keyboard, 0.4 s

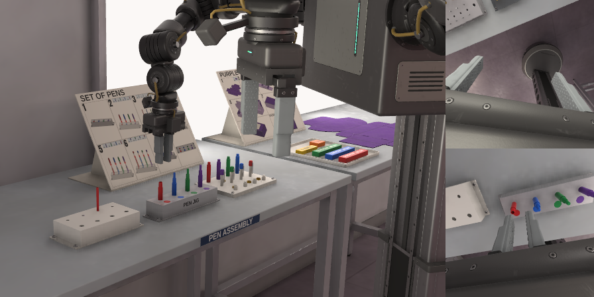R -140 455 1672, -2 100 0, 64 1 77, 20. L 60 193 837, 0 100 0, -29 0 96, 110. Base. Camera 1465, 1 25 97, 100 -3 0

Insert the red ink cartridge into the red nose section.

R> a75 r1 s58
